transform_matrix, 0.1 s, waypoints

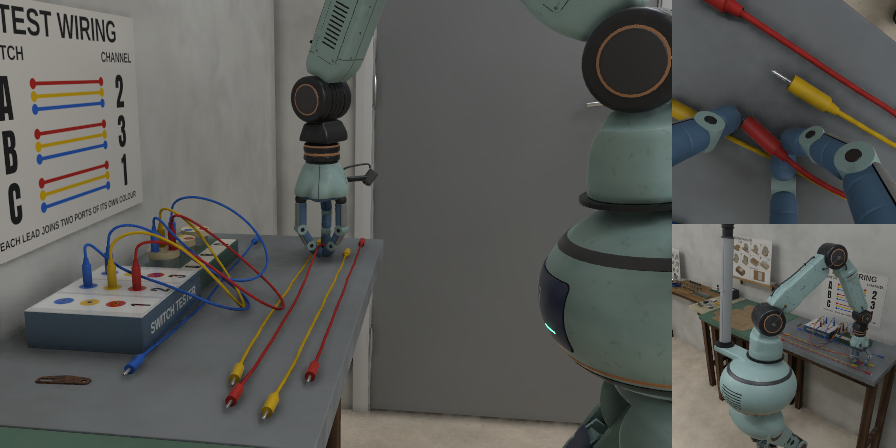R 398 -235 15, 0 -4 -100, -3 100 -4, 20, tips 0 -42 146, 5 3 146, -6 3 146. Base. Camera 224 885 308, 13 -97 -22, -99 -14 0
matrix: -0.999 -0.032 -0.003 0.398 -0.032 0.999 -0.045 -0.235 0.004 -0.044 -0.999 0.015; gripper: 0.020; thumb: 0.000 -0.042 0.146; index: 0.005 0.003 0.146; middle: -0.006 0.003 0.146
base: 0.000 0.000 0.000

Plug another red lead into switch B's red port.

matrix: -0.999 -0.032 -0.002 0.399 -0.032 0.999 -0.044 -0.235 0.004 -0.044 -0.999 0.015; gripper: 0.018; thumb: 0.000 -0.033 0.146; index: 0.007 0.004 0.146; middle: -0.007 0.004 0.146
